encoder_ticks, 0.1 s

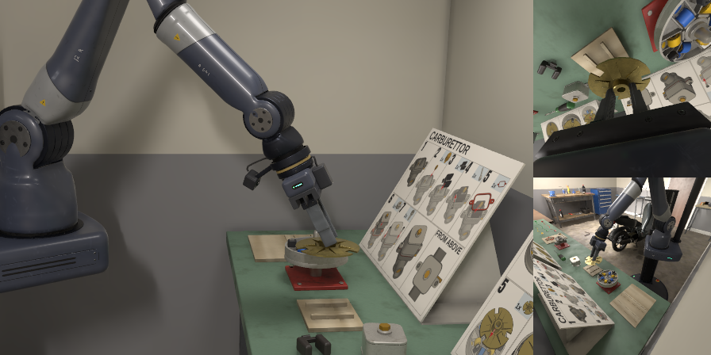R joints 52 39 93 9 21 -15, 404 -417 949, 33 -33 -88, 70 71 0, 28. Torso joints 535. Camera -357 -1246 1276, 59 78 -20, 80 -60 2
2637,2491,3103,2152,2286,1877,28,535

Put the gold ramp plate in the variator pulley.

2548,2473,3131,1951,2275,2199,19,535
